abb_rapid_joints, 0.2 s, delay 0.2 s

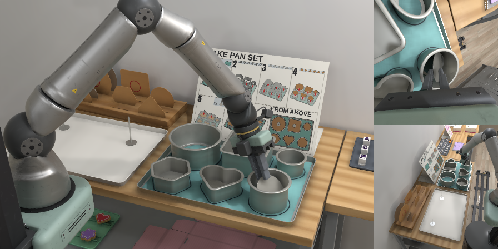R joints 49 42 0 101 -43 33 10, 359 -481 926, -15 -38 -91, -34 -85 41, 13. Torso joints 588. Base. Camera -776 -733 1736, 81 33 -49, 36 -93 -3
MoveAbsJ [48.7,42.2,0.5,101.0,-43.3,32.7,9.6], vmax, fine, tool0;
g_MoveTo 13.2;
Set_torso [588.4];
Set_base [0.0,0.0,0.0];

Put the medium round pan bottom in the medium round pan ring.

MoveAbsJ [53.4,38.8,5.9,99.9,-37.3,37.5,1.9], vmax, fine, tool0;
g_MoveTo 20.2;
Set_base [0.0,-0.2,0.0];
